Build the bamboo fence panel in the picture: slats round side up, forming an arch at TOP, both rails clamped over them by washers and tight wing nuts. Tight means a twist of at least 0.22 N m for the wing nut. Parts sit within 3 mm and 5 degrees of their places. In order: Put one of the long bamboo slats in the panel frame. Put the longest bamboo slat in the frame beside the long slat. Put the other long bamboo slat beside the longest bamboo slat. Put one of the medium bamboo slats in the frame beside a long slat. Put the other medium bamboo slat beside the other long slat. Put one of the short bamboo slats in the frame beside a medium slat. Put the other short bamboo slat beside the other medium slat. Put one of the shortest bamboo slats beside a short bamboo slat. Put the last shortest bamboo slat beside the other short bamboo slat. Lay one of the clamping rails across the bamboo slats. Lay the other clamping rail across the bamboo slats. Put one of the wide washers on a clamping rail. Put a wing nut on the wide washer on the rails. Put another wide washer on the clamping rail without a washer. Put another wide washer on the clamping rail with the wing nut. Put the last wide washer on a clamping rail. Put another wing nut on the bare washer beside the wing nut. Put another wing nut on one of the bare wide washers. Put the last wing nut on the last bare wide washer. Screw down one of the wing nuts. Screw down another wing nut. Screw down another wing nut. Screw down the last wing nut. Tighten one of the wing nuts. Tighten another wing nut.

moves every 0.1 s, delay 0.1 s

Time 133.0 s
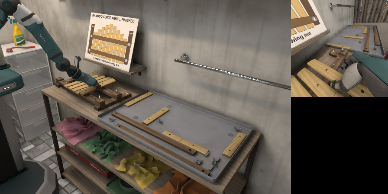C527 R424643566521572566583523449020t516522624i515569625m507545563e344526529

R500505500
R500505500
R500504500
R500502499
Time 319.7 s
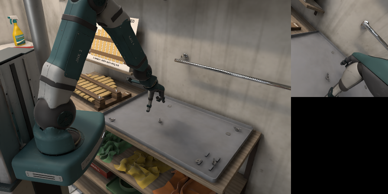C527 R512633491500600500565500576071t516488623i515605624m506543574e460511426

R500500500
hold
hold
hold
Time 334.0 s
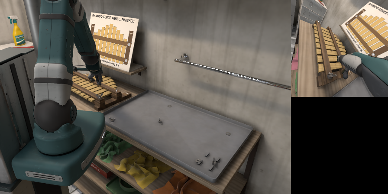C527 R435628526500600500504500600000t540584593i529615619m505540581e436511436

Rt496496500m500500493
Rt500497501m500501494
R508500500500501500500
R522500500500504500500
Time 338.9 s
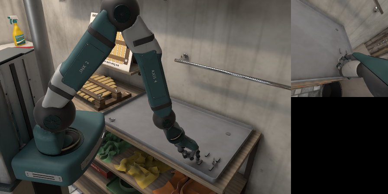C527 R536656421489599498597511520000t533578594i527611620m506541564e484518406

R495503503499498503500i502497502
R495503503
R494503503499498502500i502496502
R493503504i502496502
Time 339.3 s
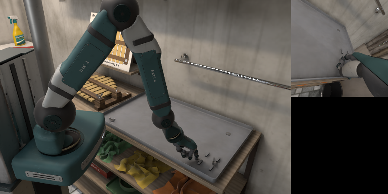C527 R535656422488599497597512522000t533578594i528614620m506541564e483518407

R493502505500498502500
R494500505i500496501
R494500504500498501500i500495501
R494500504
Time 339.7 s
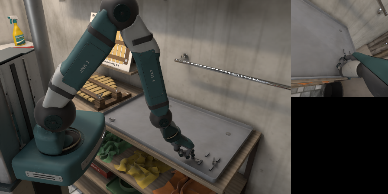C527 R532656423488599497596513523000t533578594i530611622m506541564e483518408

R494501505500498501500i500499500
R494501504
R496501503
R498500501500499500500
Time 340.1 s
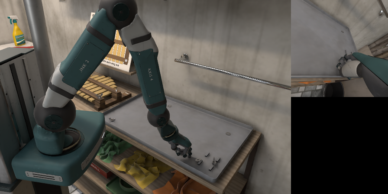C527 R530656425487599496596513526000t533578594i529609622m506541564e482517409

R499497501i500499500
R500491501
R500481500i500501500
R500472500
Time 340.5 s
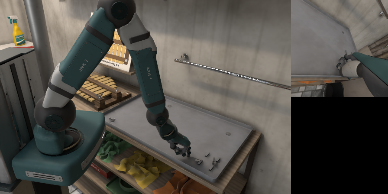C527 R529655425487599496596513526000t533578594i529608622m506541564e480516408

R500466500
R500467500
R500479500
R500492500
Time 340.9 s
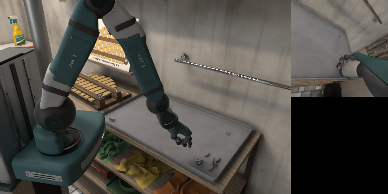C527 R529644425488599496596513526000t533578594i529609622m506541564e469509405

hold
hold
R512505492500503501500
R523511486500505501500
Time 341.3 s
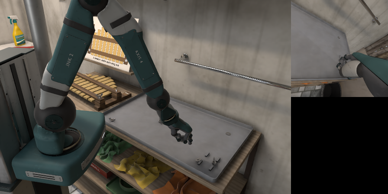C527 R529640425487599496596513526000t533578594i529609622m506541564e467508405

R522518487500505501500
R513520492500503500500
R505513496
hold
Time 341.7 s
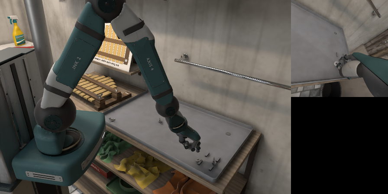C527 R537647421485599497597515520000t533578594i529609622m506541564e476513405

hold
hold
R500508499
R500515499
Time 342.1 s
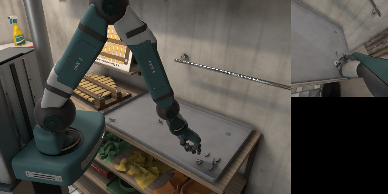C527 R537648421486599497597514520000t533578594i529609622m506541564e477514405

R500517500
R500513500
R499509500500500499500
R500506500
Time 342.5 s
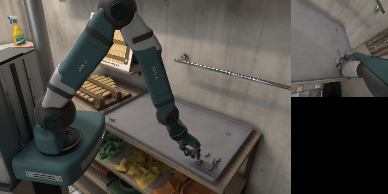C527 R537654421486599497597514520000t533578594i529609622m506541564e482517406

Ri499501499
hold
R499501500
R498501500
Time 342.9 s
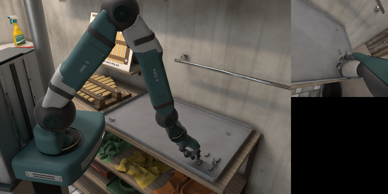C527 R537655421487599497597513520000t533578594i529609622m506541564e484518406

R498501501
R498501501
R498501501500499501500i500499501
hold
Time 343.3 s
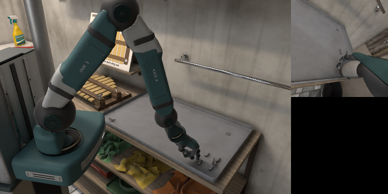C527 R537655421487599497597513520000t533578594i528611621m506541564e484518406

R500501500500500500500
R502501499
R502503498i501498501
R501504499
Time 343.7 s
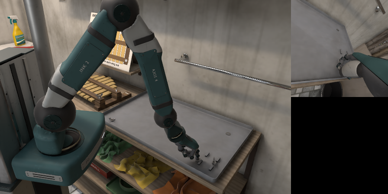C527 R536655422487599497597513521000t533578594i528610621m506541564e484518406

R500505500
R499504501
R499504502499499502500i501500500
R499504503i501500499
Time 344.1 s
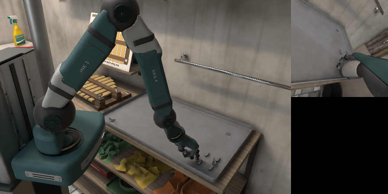C527 R536656422489599498597511521000t533578594i528610622m506541564e484518407

R499504504499498502500i502500499
R498504505
R498503506499498503500
R498502507499498502500i502498501
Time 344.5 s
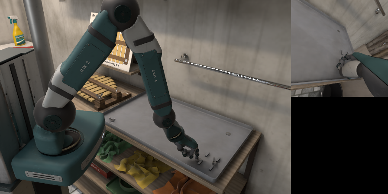C527 R536656423489599498597511522000t533578594i528611620m506541564e484518407

R498502508499497502500
R497501507
R497501507500498501500
R498501507500498501500
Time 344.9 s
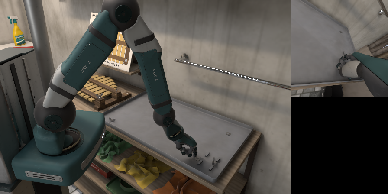C527 R535656426487599497596513525000t533578594i529611621m506541564e484518409

R498501508500498501500
R498501507500498501500i500498501
R498502505
R499501502
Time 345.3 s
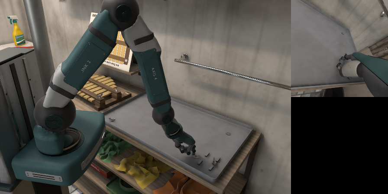C527 R534656428488599497595513527000t533578594i529611621m506541564e483518410

R499498500i500497501
R500492500i500497502
R500481500i500498501
R500472500i500501500
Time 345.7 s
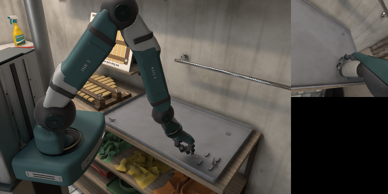C527 R534656429487599496595513528000t533578594i529609622m506541564e482517410

R500466500
R500467500
R500478500i500501499
hold
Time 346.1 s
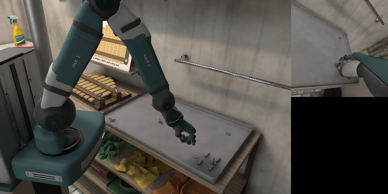C527 R534642429487599496595513528000t533578594i529609622m506541564e471511407

hold
hold
hold
Rt500494508i498500501m500500501
Rt497473524i493498502m500500504
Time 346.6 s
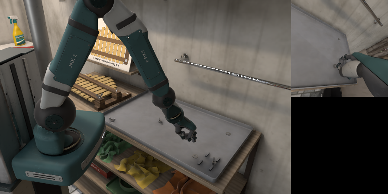C527 R534640429487599496595514528000t533578594i529610621m506541564e469510406

Rt490436532i491496503m500501506
Rt487425522i491496502m501502508
Rt486441508i492497501m501503507
Rt490464496m500502505
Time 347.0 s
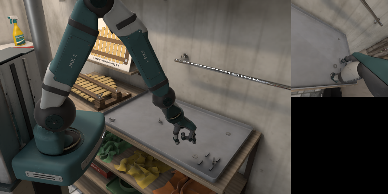C527 R534640429487599496595514528034t525525627i520607623m506541569e469510406

Rt494482496
hold
R502500501t499505500i500494502
R514500508500499499500t500513501i500488502
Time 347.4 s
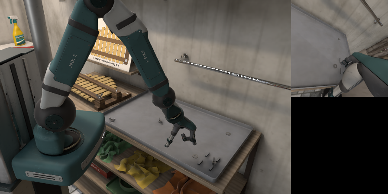C527 R534640429487599496595514528070t515489623i515606624m506543574e469510406

R528501516500498498500t500513500i500488501
R543502524501497497500t500510496i500489497
R552503530501496496500t500510490i500490491
R556505534501496495500t501512483i501487482
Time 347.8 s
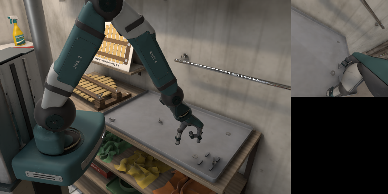C527 R542641433488599496595512530051t515502624i515593626m506543574e476513409

R556507535502497495500t501509486i501489485
R556509536502497495500t501511491i501490491
R555510537502497496500t499503498i499500501
R553513538502497496500t500509498i501494498m500500498
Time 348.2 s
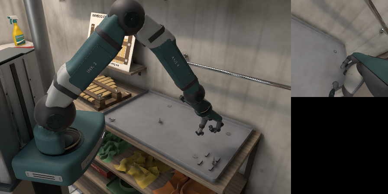C527 R567644449495600498593506535029t516516608i516576608m506543574e489524416

R550515538502497496500t500502499i500498499m500501500
R544517535501497497500t501507498i502490496m500500498
R536517531501497497500t501500500i500499500m500500501
R525515524t500501499i500496499m500500499
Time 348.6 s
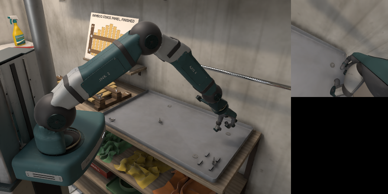C527 R588649464498600499592502539020t516523606i517571607m506544574e501541424

R516512517501499498500t500498501i499503502m500500501
R508506509i500502501
R503502504
hold
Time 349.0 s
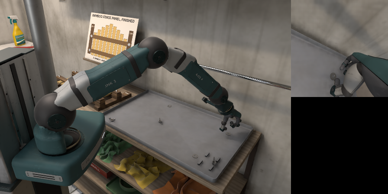C527 R596655472500600499591500541019t517523606i517571608m506544574e505551427

hold
R500507500
R501513500
R501516500
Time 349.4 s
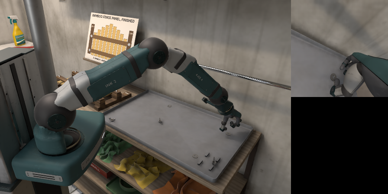C527 R596655472500600500591500541020t517522607i517571608m506543574e505552428

R500514500
R499510500
R499506500
R500503500
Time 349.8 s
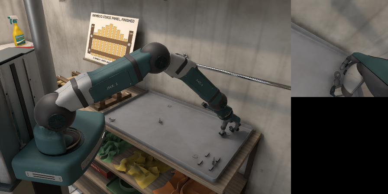C527 R596661472500600500591500541020t517522607i517571608m506543574e507556428

R500502500
hold
Rt501505500i500495501
hold
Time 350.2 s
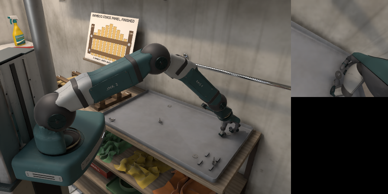C527 R596662472501600500591500541020t517522607i517571607m506543574e507556428

Ri500495500
Ri501495500
Rt500501500i501495500
Rt500502500i501495500
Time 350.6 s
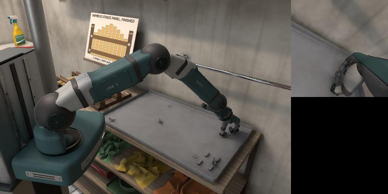C527 R596662472501600500591499541012t518527607i518565607m506543574e507556428

Rt500503500i500495500
Rt500504500i500495500
R500500499t500500499i500499500
R500499499t500502498i500498498m500500498
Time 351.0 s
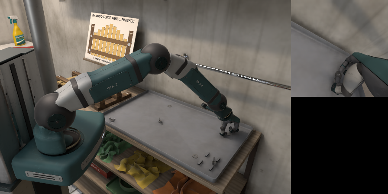C527 R596662472501600500591500541009t517528607i518562608m506543574e507556428

R500496499t500503498i500497498m500500497
R500492500t500504498i500496498m500500497
R500488500t500503499i501495498m500500497
R500486500m500500497
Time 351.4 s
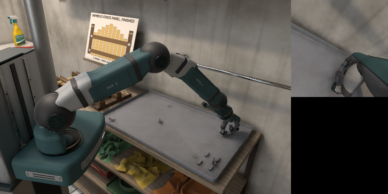C527 R596660472500600500591500541009t518530607i518562608m506543571e506555428

R500482500m500500497
R500481500
R500487500m500500497
hold
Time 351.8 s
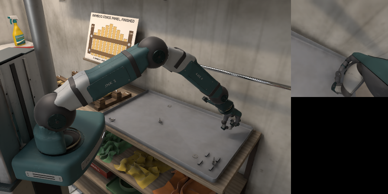C527 R596653472501600500591499541008t518529607i518562608m506544568e505551427

hold
R500500500m500501498
R498498501
R489491505500499500500
R477483511500497500500
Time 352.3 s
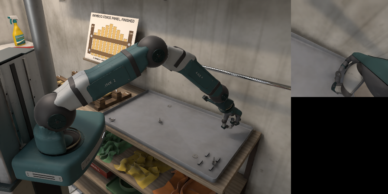C527 R596652472500600500591500541009t518529607i518562608m506544565e504550427

R462480519500495500500
R451483526500493501500
R444487531500491501500
R443489533500490500500
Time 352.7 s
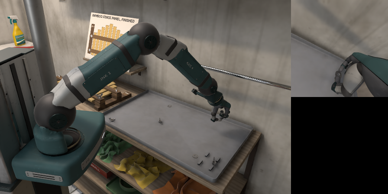C527 R582645479500600500588500547009t518529607i518562608m506545564e496539429

R443491533500490500500
R442493534500490501500
R442494535500489501500
R442495535500488501500
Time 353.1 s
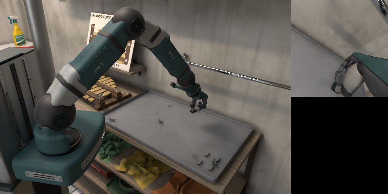C527 R559641492501600500581499559009t518529607i518562608m506545564e485529433

R442496535500488501500
R442496535500488501500
R442496535500488501500
R441497535500488501500
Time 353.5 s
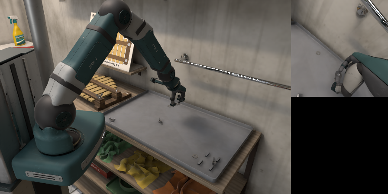C527 R538640503500600500571500570009t518529607i518562608m506545564e475524437

R441497536500487501500
R442497535500487500500
R442497535500487500500
R441498535501487501500
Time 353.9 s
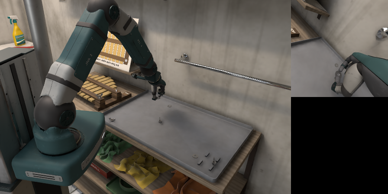C527 R512638519500600500556500583009t518529607i518562608m506545564e465522442

R441498536500488501500
R441498535500488501500
R442498535500487500500
R441499535501487500500
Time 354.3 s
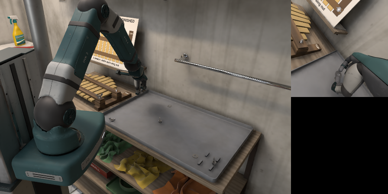C527 R489637532500600500540500592009t518529607i518562608m506545564e456522447

R442499536501488500500
R443500535500489501500
R452500530500491501500
R462500524501493500500
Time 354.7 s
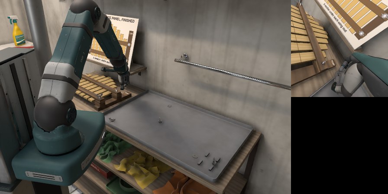C527 R466637546500600500523500597009t518529607i518562608m506545564e448525454

R478505514501496500500
R491509505
R498510501
R499507500
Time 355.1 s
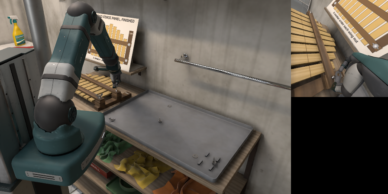C527 R456639553500600500517500599009t518529607i518562608m506545564e444529458

hold
hold
hold
R501501499
R501503499
